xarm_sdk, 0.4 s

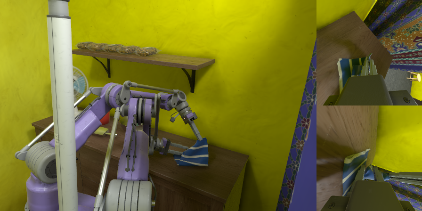R 617 -38 842, 61 -73 -29, 29 -13 95, 25. L 639 -107 928, -10 -63 -77, -61 -57 55, 3. Camera -427 -512 1508, 80 50 -34, 53 -85 2
right.set_servo_cartesian([617.0, -38.4, 841.9, 107.0, 7.8, 42.3])
right.set_gripper_position(266)
left.set_servo_cartesian([639.1, -107.3, 927.9, 144.1, -19.0, -33.6])
left.set_gripper_position(27)

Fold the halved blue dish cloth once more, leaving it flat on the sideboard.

right.set_servo_cartesian([617.1, -38.2, 841.8, 107.0, 7.8, 42.3])
right.set_gripper_position(181)
left.set_gripper_position(39)
